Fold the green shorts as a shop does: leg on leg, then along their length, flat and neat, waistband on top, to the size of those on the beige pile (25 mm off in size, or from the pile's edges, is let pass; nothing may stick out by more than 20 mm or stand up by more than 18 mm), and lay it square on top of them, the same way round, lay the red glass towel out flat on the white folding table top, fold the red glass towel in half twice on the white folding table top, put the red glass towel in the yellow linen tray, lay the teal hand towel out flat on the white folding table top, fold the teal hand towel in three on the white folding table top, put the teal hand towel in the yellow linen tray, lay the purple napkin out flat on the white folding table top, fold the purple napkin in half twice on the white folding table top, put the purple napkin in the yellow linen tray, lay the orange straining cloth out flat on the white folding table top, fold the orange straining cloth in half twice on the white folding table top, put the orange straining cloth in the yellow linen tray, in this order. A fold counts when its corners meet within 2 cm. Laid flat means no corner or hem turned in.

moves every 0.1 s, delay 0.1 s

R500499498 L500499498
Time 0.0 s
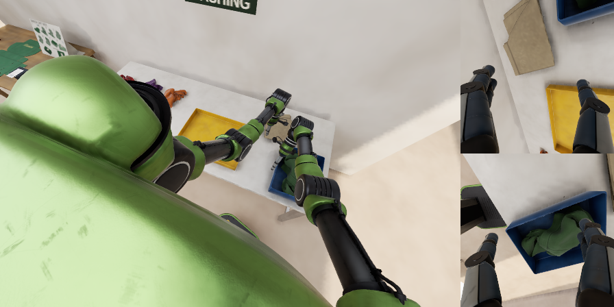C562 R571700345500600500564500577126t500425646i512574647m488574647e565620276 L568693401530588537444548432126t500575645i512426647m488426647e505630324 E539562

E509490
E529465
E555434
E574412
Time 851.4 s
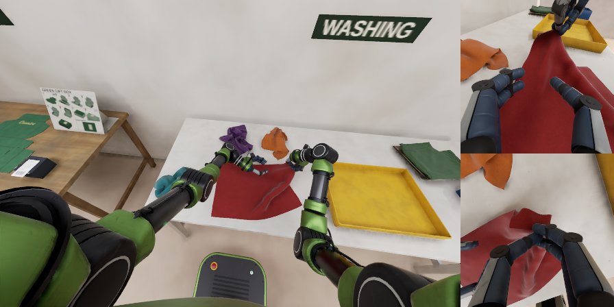C553 R585681367511597521588501452000t500500640i512501643m488501643e567651268 L548691374593536510511500401040t500529646i512472647m488472647e468629314 E508552

R493498488506483498500 L494500495
R493498488507483498500 L494500495500502499500
R493499487506483497500 L495499495
R495499489505485498500 L496499495500501499500
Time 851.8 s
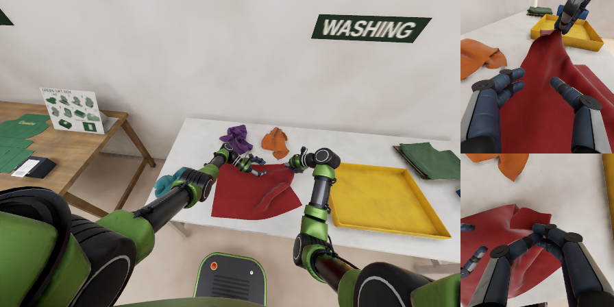C553 R582680363508595531596501471000t500500640i512501643m488501643e566653263 L546692373593535508509500400040t500529646i512472647m488472647e468629314 E508552

R496499491504489498500 L497499495500501499500
R497499495502494499500
hold
R499499499500499500500
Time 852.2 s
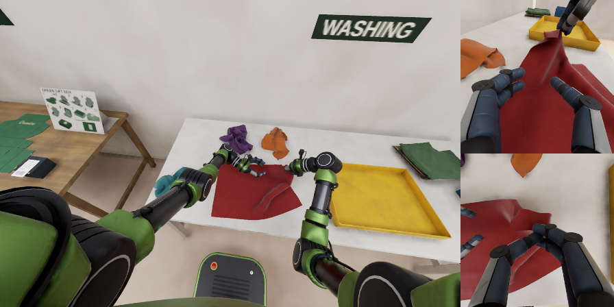C553 R581680360505593537599500485000t500500640i512501643m488501643e565654260 L545692372594534507507500400040t500529646i512472647m488472647e467629315 E508552

hold
hold
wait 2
L499498497
hold
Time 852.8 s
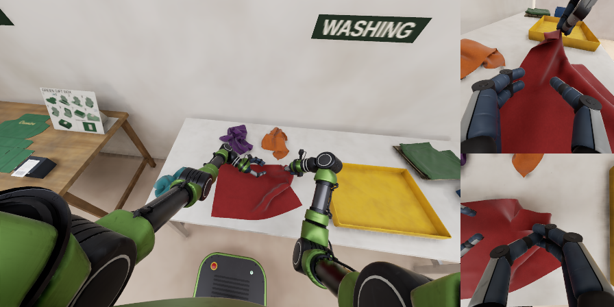C553 R581680360505593537599500486000t500500640i512501643m488501643e565654260 L545692372594534507507500400040t500529646i512472647m488472647e467629315 E508552

hold
hold
hold
R497495499502499500500 L494496498500499500500
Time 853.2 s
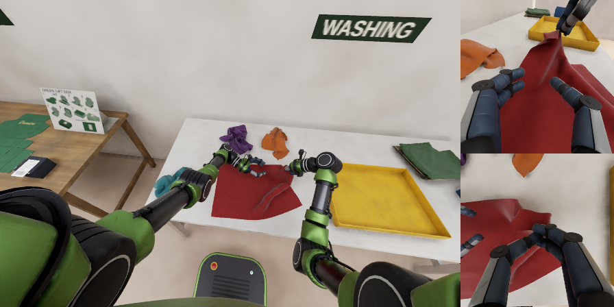C553 R581680360505593537599500486000t500500640i512501643m488501643e565654260 L545691372594534507507500400040t500529646i512472647m488472647e467630314 E508552

R495490498504497500500 L487493497500497500500
R492483498507495500500 L478489495500496501500
R489478498509493500500 L472485494500494501500
R488474498511492500500 L468483494500493501500
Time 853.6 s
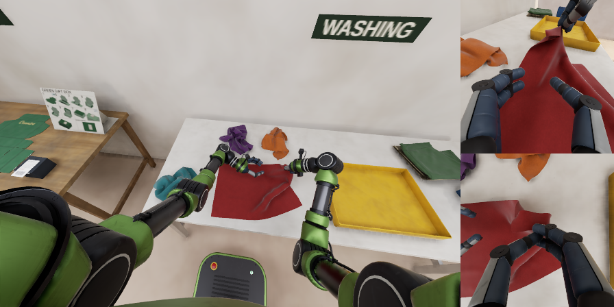C553 R579676360503591542600501490000t500500640i512501643m488501643e564654259 L540689371593535510510500401040t500529646i512472647m488472647e464636308 E508552

R487473498511492500500 L467482493500493500500
R488472499512492499500 L467483494500493500500
R487471499512491499500 L468484493500493500500
R487470499512491500500 L467484493500492501500
